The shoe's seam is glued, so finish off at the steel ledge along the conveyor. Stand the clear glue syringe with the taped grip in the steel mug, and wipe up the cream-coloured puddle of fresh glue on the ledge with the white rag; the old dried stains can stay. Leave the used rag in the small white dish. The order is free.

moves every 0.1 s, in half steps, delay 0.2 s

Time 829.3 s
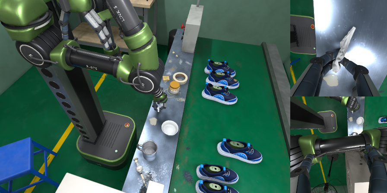C549 R454568369500600500595500470126t500425646i512574647m488574647e500592355 L520726415500600500595500470000t500505646i512495648m488495647e445675484

L478504478
L478502478
L478502478
L478502478
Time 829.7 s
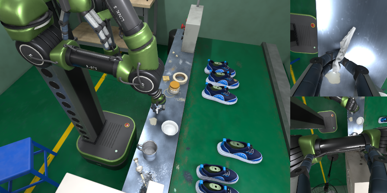C549 R454568369500600500595500470126t500425646i512574647m488574647e500592355 L517726411500600500595500470000t500505646i512495647m488495647e445675483

L478502478
L478502478
L478502478
L478502478
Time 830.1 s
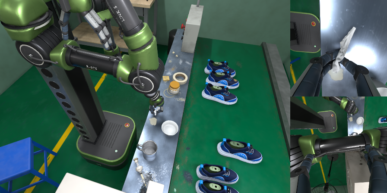C549 R454568369500600500595500470126t500425646i512574647m488574647e500592355 L514726408500600500595500470000t500505646i512495647m488495647e446675483

L480502477500498500500
L480502477
L482502476
L482502476
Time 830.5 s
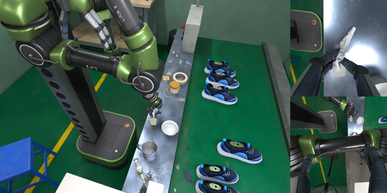C549 R454568369500600500595500470126t500425646i512574647m488574647e500592355 L512726405500600500596500471000t500505646i512495647m488495647e446675481

L482502476
L483502475
L485502474
L487502473
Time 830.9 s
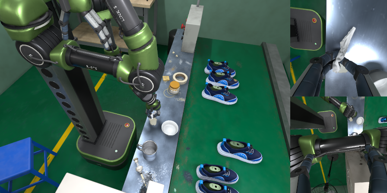C549 R454568369500600500595500470126t500425646i512574647m488574647e500592355 L509726401500600500596500471000t500505646i512495647m488495647e447675480

L489502473
L491502472
L491502472
L493502471
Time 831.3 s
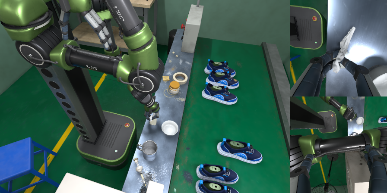C549 R454568369500600500595500470126t500425646i512574647m488574647e500592355 L507726397500600500596500471000t500505646i512495647m488495647e448674477

L493502471
L493502471
L495502472
L495502472
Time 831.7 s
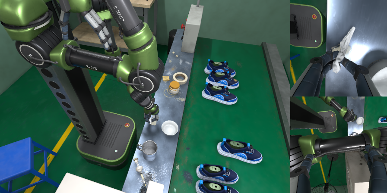C549 R454568369500600500595500470126t500425646i512574647m488574647e500592355 L507726393500600500596500471000t500505646i512495647m488495647e449674474

L497502473
L496502476
hold
hold
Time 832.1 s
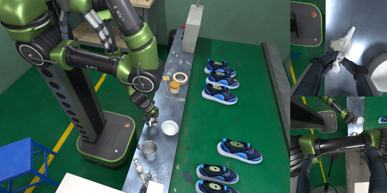C549 R453568369500600500595500470126t500425646i512574647m488574647e500592355 L506726388500600500596500471000t500505646i512495647m488495647e451673470

hold
hold
L500502500
L506502498
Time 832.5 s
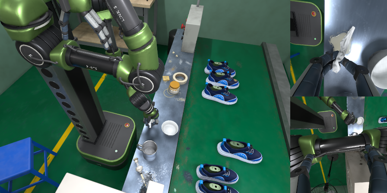C549 R454568369500600500595500470126t500425646i512574647m488574647e500592355 L506726387500600500596500471000t500505646i512495647m488495647e451673469

L515502497
L522502500
L525502505
L525502512
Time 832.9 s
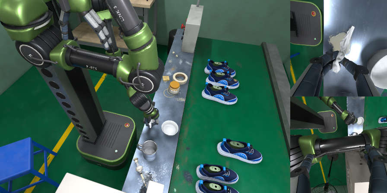C549 R453568369500600500595500470126t500425646i512574647m488574647e500592355 L507726386500600500596500471000t500505646i512495647m488495647e452673469

L522504519
L518504524
L513504527
L510502529
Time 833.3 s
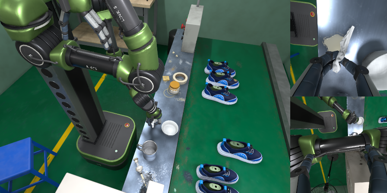C549 R454568369500600500595500470126t500425646i512574647m488574647e500592355 L511726388500600500596500471000t500505646i512495647m488495647e452673469

L509504530
L509504530
L507504532
L507504532
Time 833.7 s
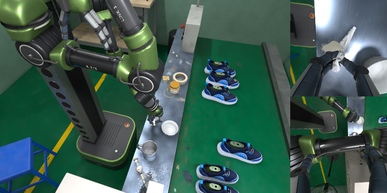C549 R453568369500600500595500470126t500425646i512574647m488574647e500592355 L513726391500600500596500471000t500505646i512495647m488495647e452673472

L507504532
L507504532
L507504532
L507504532
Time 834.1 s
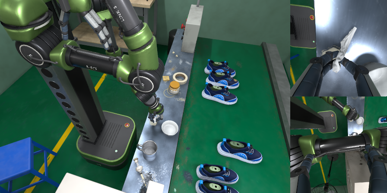C549 R453568369500600500595500470126t500425646i512574647m488574647e500592355 L514726396500600500596500471000t500505646i512495647m488495647e451674474

L507504532
L507504532
L507504532
L508504533
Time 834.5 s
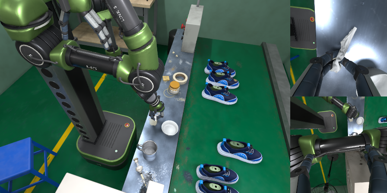C549 R453568369500600500595500470126t500425646i512574647m488574647e500592355 L515726400500600500596500471000t500505646i512495647m488495647e449674477

L507504532
L507504532
L507504532
L507504532
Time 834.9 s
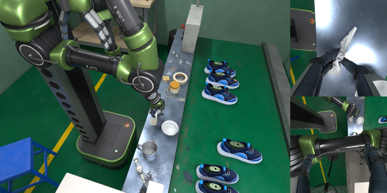C549 R453568369500600500595500470126t500425646i512574647m488574647e500592355 L517726405500600500596500471000t500505646i512495647m488495647e448675479

L507504532
L509504530
L509504530
L506504523
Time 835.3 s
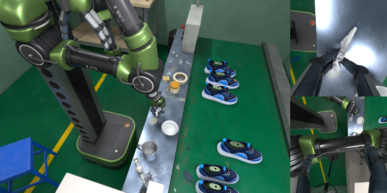C549 R453568369500600500595500470126t500425646i512574647m488574647e500592355 L518726408500600500596500471000t500505646i512495647m488495647e447675482

hold
hold
hold
hold
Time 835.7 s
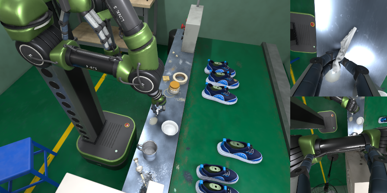C549 R453568369500600500595500470126t500425646i512574647m488574647e500592355 L519726411500600500596500471000t500505646i512495647m488495647e446675483

L496504498
L489504488
L484504477
L480504467
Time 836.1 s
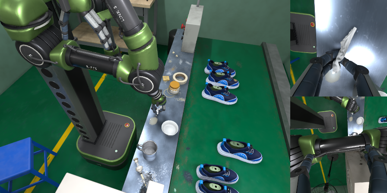C549 R454568369500600500595500470126t500425646i512574647m488574647e500592355 L518726411500600500596500471000t500505646i512495647m488495647e446675482

L478504464
L477504462
L475504464
L475504464
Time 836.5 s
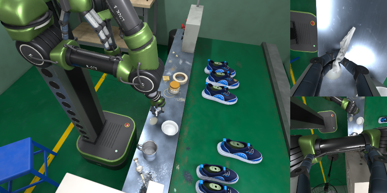C549 R454568369500600500595500470126t500425646i512574647m488574647e500592355 L516726407500600500596500471000t500505646i512495647m488495647e447675480

L477504462
L479504461
L481504462
L485504460
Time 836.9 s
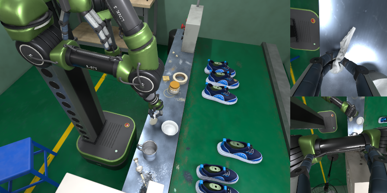C549 R453568369500600500595500470126t500425646i512574647m488574647e500592355 L513726401500600500596500471000t500505646i512495647m488495647e449674477

L485504460
L486504458
L484504462
L478504467
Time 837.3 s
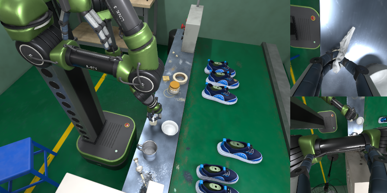C549 R453568369500600500595500470126t500425646i512574647m488574647e500592355 L511726395500600500596500471000t500505646i512495647m488495647e450674474

L473504477
L470504491
L475504510
L485504524
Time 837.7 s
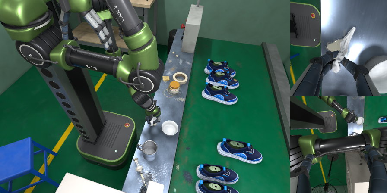C549 R454568369500600500595500470126t500425646i512574647m488574647e500592355 L508726390500600500596500471000t500505646i512495647m488495647e451673471

L496504537
L503504544
L507504546
L509504545
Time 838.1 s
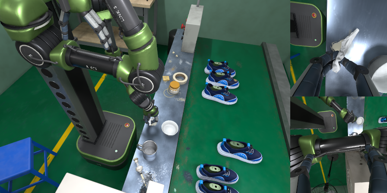C549 R453568369500600500595500470126t500425646i512574647m488574647e500592355 L506726392500600500596500471000t500505646i512495647m488495647e449674475

L510504544
L515504543
L520504540
L526504535
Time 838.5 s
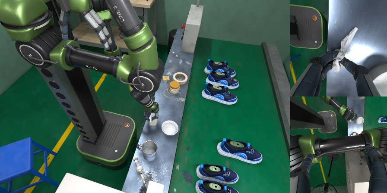C549 R453568369500600500595500470126t500425646i512574647m488574647e500592355 L507726399500600500596500471000t500505646i512495647m488495647e447675479

L531504525
L536504514
L536504500
L532504486
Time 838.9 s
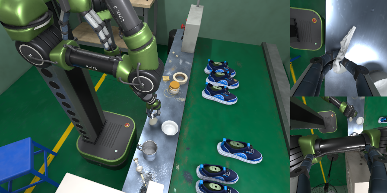C549 R453568369500600500595500470126t500425646i512574647m488574647e500592355 L511726403500600500596500471000t500505646i512495647m488495647e447675480

L521504474
L511504466
L503504462
L496504459
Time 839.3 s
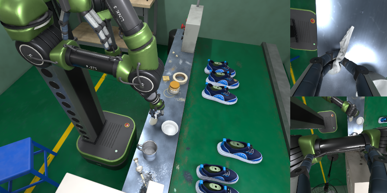C549 R454568369500600500595500470126t500425646i512574647m488574647e500592355 L516726401500600500596500471000t500505646i512495647m488495647e450674476

L492504460
L488504460
L483504461
L480504460
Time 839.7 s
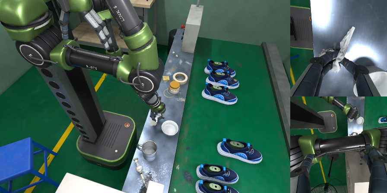C549 R454568369500600500595500470126t500425646i512574647m488574647e500592355 L516726394500600500596500471000t500505646i512495647m488495647e452673472

L475504466
L472504473
L473504489
L480504509
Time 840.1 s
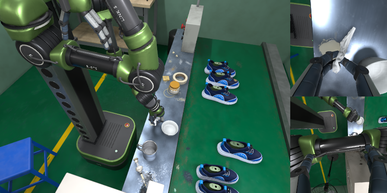C549 R454568369500600500595500470126t500425646i512574647m488574647e500592355 L513726389500600500596500471000t500505646i512495647m488495647e453673469

L487504528
L494504541
L499504544
L504504545
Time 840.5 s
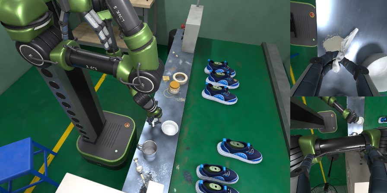C549 R453568369500600500595500470126t500425646i512574647m488574647e500592355 L511726390500600500596500471000t500505646i512495647m488495647e451673471

L509504545
L511504545
L513504544
L513504544
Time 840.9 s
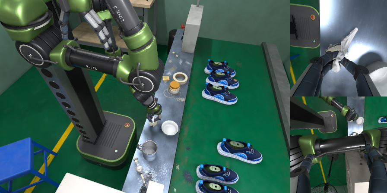C549 R453568369500600500595500470126t500425646i512574647m488574647e500592355 L511726396500600500596500471000t500505646i512495647m488495647e449674476

L515504543
L515504543
L515504543
L515504543
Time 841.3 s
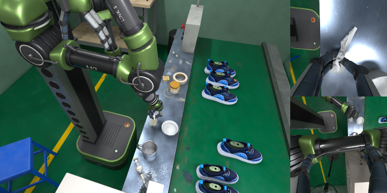C549 R453568369500600500595500470126t500425646i512574647m488574647e500592355 L514726402500600500596500471000t500505646i512495647m488495647e448675479

L515504543
L515504543
L515504543
L515504543
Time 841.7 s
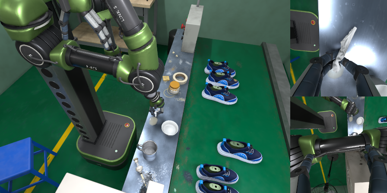C549 R453568369500600500595500470126t500425646i512574647m488574647e500592355 L516726408500600500596500471000t500505646i512495647m488495647e446675482

L513504537
hold
L503504515
hold
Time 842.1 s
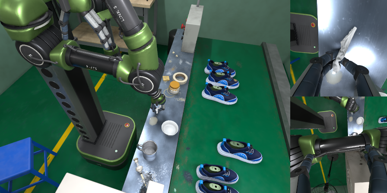C549 R453568369500600500595500470126t500425646i512574647m488574647e500592355 L518726414500600500596500471000t500505646i512495647m488495647e445675485

hold
hold
L499498503t500479488i500518491m500518491
L498496504t500488493i500511495m500510495
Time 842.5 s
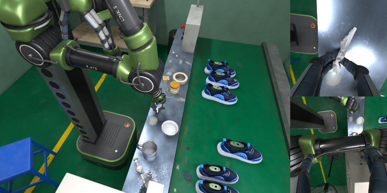C549 R453568369500600500595500470126t500425646i512574647m488574647e500592355 L519726415500600500596500471000t500505646i512495647m488495647e444675485

Lt500506498i500494498m500494498
Lt500515499i500482500m500482500
Lt500523500i500482499m500482499
L498498501t500518501i500483500m500482500
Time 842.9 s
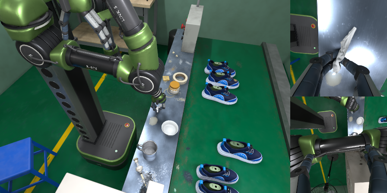C549 R454568369500600500595500470126t500425646i512574647m488574647e500592355 L519726415500600500596500471000t500507644i512493646m488493646e444675485

Lt500509500i500491500m500491500
Lt500502500i500496500m500496500
hold
Lt500505500i500495500m500495500
